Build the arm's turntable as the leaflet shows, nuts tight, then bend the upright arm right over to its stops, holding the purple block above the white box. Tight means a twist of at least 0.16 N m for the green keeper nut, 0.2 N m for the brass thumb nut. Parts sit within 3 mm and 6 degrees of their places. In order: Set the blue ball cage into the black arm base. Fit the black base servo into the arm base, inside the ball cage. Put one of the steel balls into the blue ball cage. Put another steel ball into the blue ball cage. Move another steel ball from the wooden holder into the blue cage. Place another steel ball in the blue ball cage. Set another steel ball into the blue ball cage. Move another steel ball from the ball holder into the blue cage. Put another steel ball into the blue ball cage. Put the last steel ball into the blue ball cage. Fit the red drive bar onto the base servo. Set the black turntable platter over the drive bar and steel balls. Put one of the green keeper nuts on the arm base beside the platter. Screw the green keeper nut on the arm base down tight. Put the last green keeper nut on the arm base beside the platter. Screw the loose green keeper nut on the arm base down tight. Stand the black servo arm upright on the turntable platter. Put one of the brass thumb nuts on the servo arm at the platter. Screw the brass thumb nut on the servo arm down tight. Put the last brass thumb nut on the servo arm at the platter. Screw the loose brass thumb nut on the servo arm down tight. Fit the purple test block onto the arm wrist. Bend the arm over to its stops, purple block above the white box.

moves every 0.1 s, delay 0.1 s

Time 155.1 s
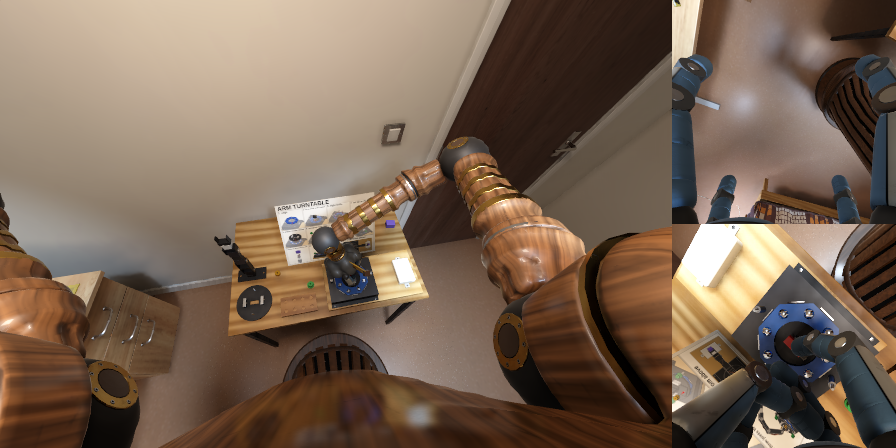C557 R517710332534594505407534488000t500533617i525500678m500494652r476500679e581594357 L336642200500600500519500598195t500610679i610500679m500390679r390500679e351567302

Rt500501502
Rt500469547i499500500m500525525
Rt500441560i505500501m500536527r495500500
Rt500439556i511500500m500533516r489500500
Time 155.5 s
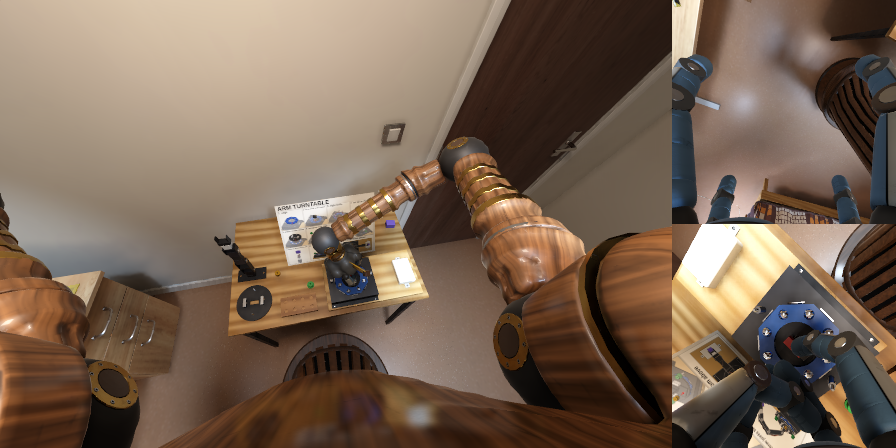C557 R517710332534594504407534488000t500510654i525500679m500516674r475500679e580594357 L336642200500600500519500598195t500610679i610500679m500390679r390500679e351567302

Rt500453525i516500500m500526505r484500500
R501499500t500474505i518500500m500520502r482500500
Rt500479502i518500501m500522503r481500500
Rt500479500i518500500m500520501r481500500
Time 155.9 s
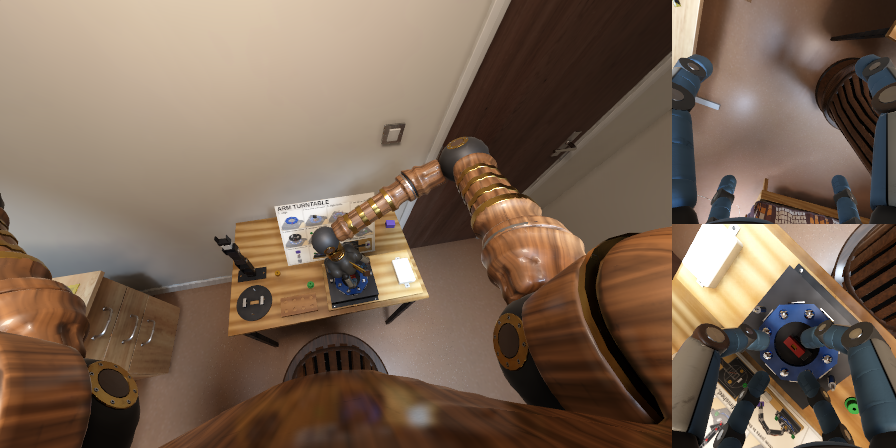C557 R517710332534594504407534488066t500458679i545500679m500544679r455500679e580594357 L336642200500600500519500598195t500610679i610500679m500390679r390500679e351567302

Rt500483500i518500500m500520500r481500500
Rt500483500i519500500m500519500r482500500
Rt500496500i501500500m500500499r501500500
R494501497500499501500t500498500i499500500m500499500r501500500
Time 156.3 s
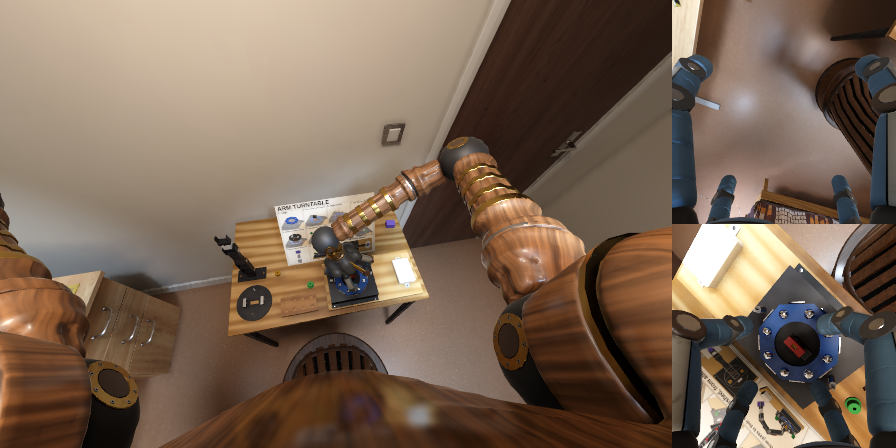C557 R517710332534594504407534488107t500438679i564500679m500564679r436500679e581594357 L336642200500600500519500598195t500610679i610500679m500390679r390500679e351567302

R484502495500499502500t500496500i503500500m500503500r497500500
R472504493499500503500t500489500i511500500m500512500r488500500
R461506491499500504500
R453507489500499505500e464514499
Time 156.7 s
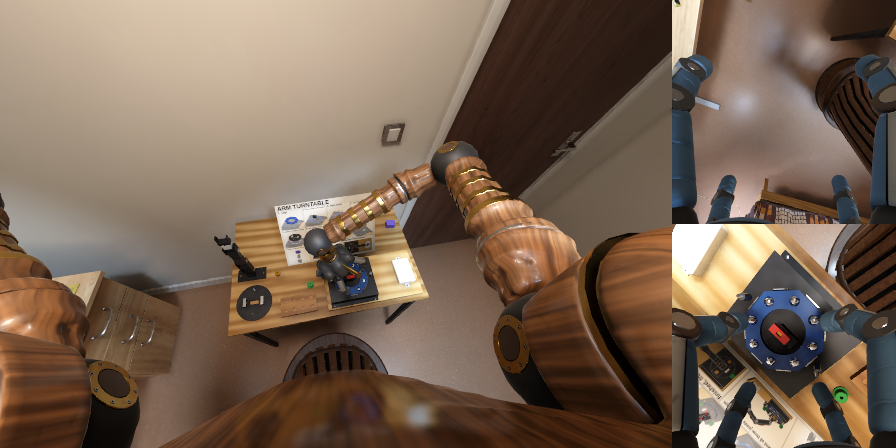C557 R508712330531595504406531487118t500431679i568500679m500568679r432500679e576597357 L336642200500600500519500598195t500610679i610500679m500390679r390500679e350567302

R448508487500499505500e460516497
R446508487499499506500e461517495
R446508487499499506500e463515494
R447507487499499507500e462514492
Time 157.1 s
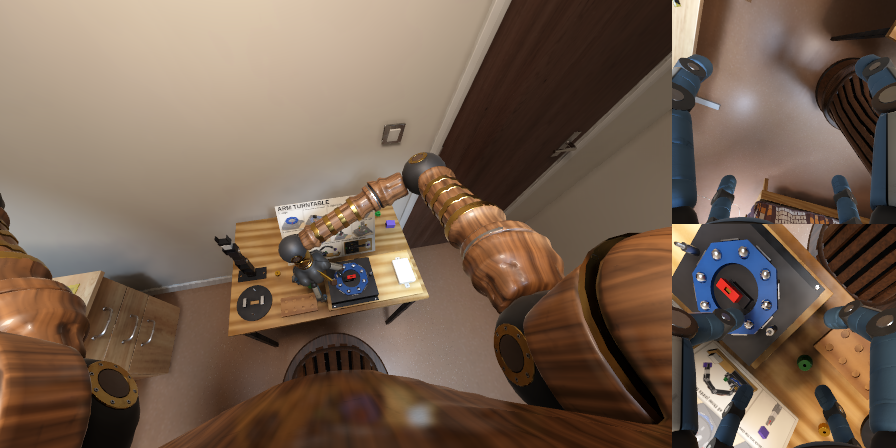C557 R485715325524597503404524485124t500428679i572500679m500572679r428500679e559604355 L336642200500600500519500598195t500610679i610500679m500390679r390500679e351567302

R447508487500499507500e463514490
R447508487500499507500e462513489
R446507487500499507500e461513487
R446508487499499507500e462512486
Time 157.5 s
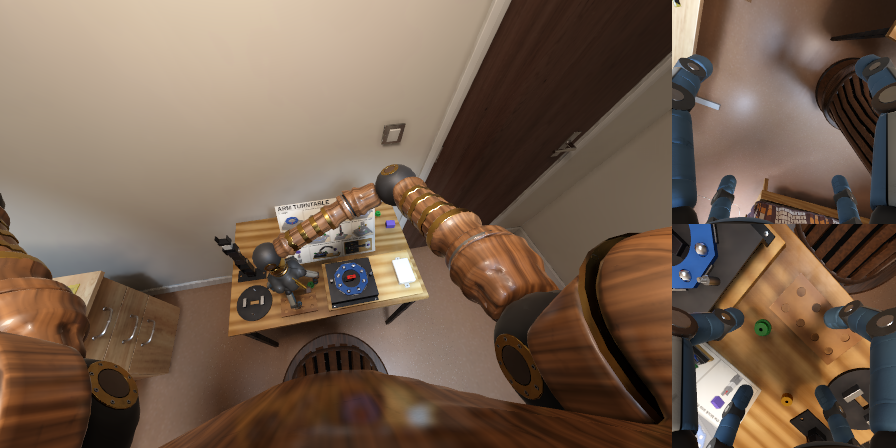C557 R460719320516599502403516484124t500428679i572500679m500572679r428500679e542610351 L336642200500600500519500598195t500610679i610500679m500390679r390500679e351567302

R446508488499499507500e462510484
R447508488500499507500e462510482
R447507488500499507500e462509481
R449507488500499507500e464508480
